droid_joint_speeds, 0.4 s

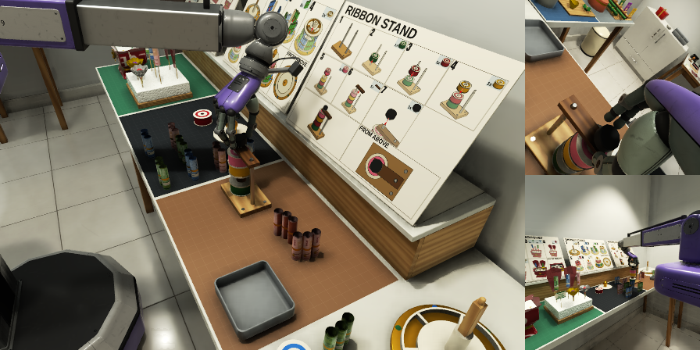R joints 18 86 249 -27 -112 132, 646 -292 162, 0 0 -100, -91 -42 0, 40, tips 15 20 122, 24 75 123, 7 75 123, -9 32 78, -18 32 70. Torso joints 715. Base. Camera 444 -988 616, 27 74 -61, 94 -35 0

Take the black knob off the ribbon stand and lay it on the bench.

[0.00, 0.00, 0.000, 0.00, 0.00, 0.00, 0.73, 0.000, 0.014, 0.000, 0.000, -0.024, -0.001, 0.000, -0.014, 0.000, 0.000, 0.000, 0.000, 0.000, 0.000, 0.000, 0.000, 0.000, 0.000, 0.000]
